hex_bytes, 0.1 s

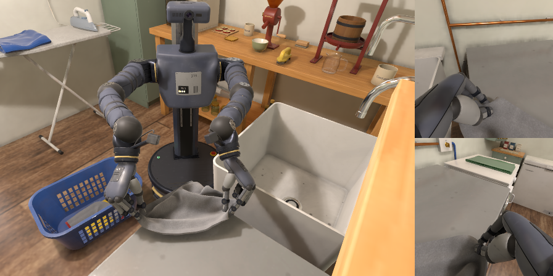R -152 563 380, 40 88 -25, -48 -4 -88, 0, tips 17 35 125, 17 51 126, 6 45 63, -10 43 56, -22 41 51. L 88 565 407, -29 81 -51, -85 2 52, 0, tips 17 -36 125, 17 -52 126, 6 -45 63, -11 -42 56, -22 -42 51. Camera 1470, 3 62 78, 100 -4 0

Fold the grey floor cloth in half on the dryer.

8047F97EA8007EA7DFFFF8008008008008008008008008008008008008008008008197FE7E481080382EFFF800800800800800800800800800800800800800800800
